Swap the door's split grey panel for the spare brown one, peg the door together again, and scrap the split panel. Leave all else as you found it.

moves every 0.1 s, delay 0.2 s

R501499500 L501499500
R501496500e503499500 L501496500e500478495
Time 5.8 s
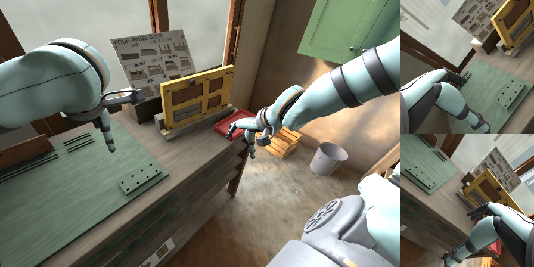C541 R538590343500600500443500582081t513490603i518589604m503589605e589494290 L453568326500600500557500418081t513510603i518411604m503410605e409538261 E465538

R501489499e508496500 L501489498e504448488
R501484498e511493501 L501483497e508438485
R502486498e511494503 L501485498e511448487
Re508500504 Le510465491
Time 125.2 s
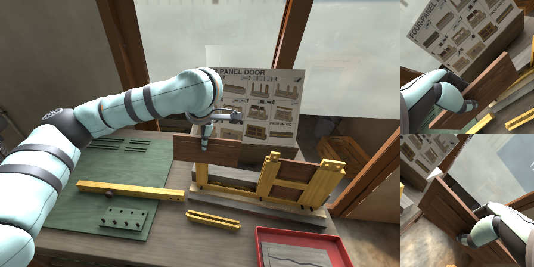C539 R646563303500600500525500597009t514526605i521547606m505548605e635535209 L509583342495598479489478403009t512473605i520452606m505451605e437555324 E514536

L526493502500504498500
L512497501500502498500
L502498500500501498500
hold
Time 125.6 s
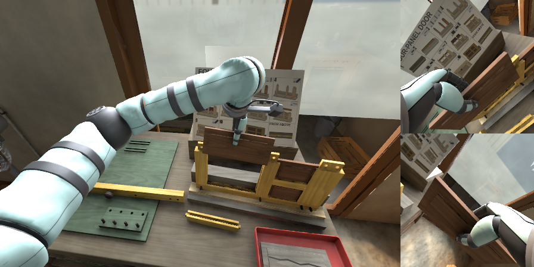C539 R646563303500600500525500597009t514526605i521547606m505548605e634535209 L529580343493597478478477405009t512473605i520452606m505451605e455555324 E514536

hold
L498498500
hold
L498498499
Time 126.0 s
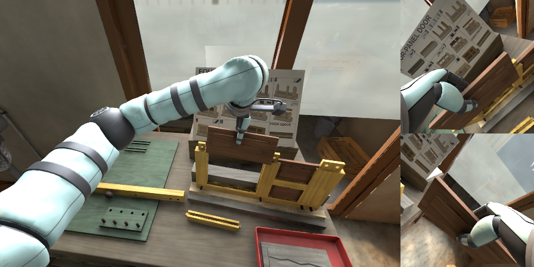C539 R646563303500600500525500597009t514526605i521547606m505548605e635535209 L530580343494597477477477406009t512473605i520452606m505451605e456556324 E514536

L496497500
L495496500
hold
hold
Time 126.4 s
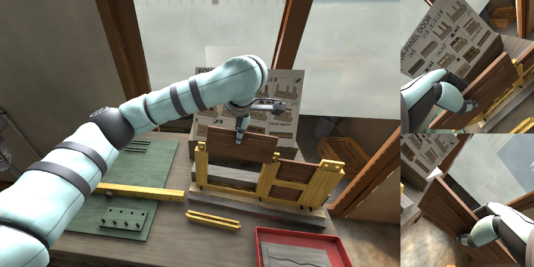C539 R646563303500600500525500597009t514526605i521547606m505548605e635535209 L529580344494597478477477406009t512473605i520452606m505451605e455556324 E514536

Rt502515495 L498498499t503486496i499507497
hold
L498499501499499500500
L498500506496498499500
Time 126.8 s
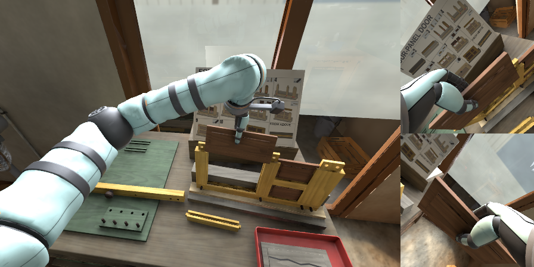C539 R646563303500600500525500597009t514526605i521547606m505548605e635535209 L529580344494597478477477405009t513473605i520452606m505451605e455555324 E514536

L499501510494498498500
L500502512494499499500
L501502510495499500500
L500500504497500501500
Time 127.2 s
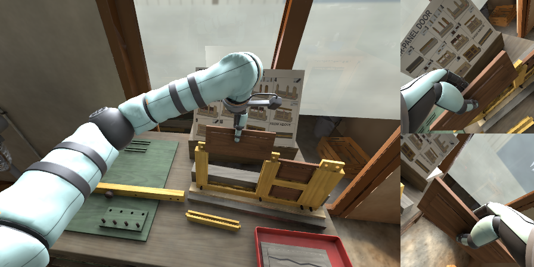C539 R646563303500600500525500597009t513526605i521547606m505548605e635535209 L529580346496596472479472406009t513473605i521452605m506452605e456556324 E514536

hold
L498498499
hold
hold
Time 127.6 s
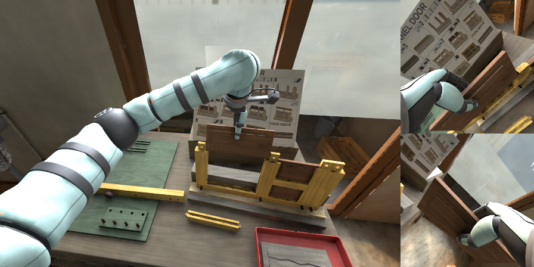C539 R646563303500600500525500597009t513526605i521547606m505548605e634535209 L530581349495594467479467408009t513473605i521451605m506452605e458556324 E514536

L499500499500502500500
L499501499499503500500
L498502499
L498502500500501499500
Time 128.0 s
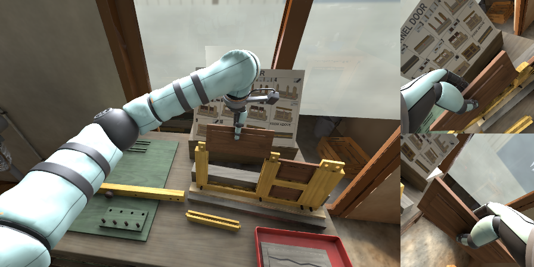C539 R646563303500600500525500597009t513526605i521547606m505548605e635535209 L530582349494594467478467408009t513473605i521451605m506452605e458556324 E514536

L499501501
L499500501
L499499501
L499499501501500500500
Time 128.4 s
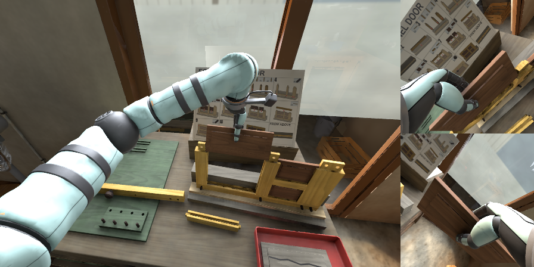C539 R646563303500600500525500597009t513526605i521547606m505548605e635535209 L530583350494594467476466409009t513473605i521451605m505452605e458558324 E514536

L499499500503500500500e502506499
L498498498506500499500
L497498494511500497500
L496498490514500496500t501486496
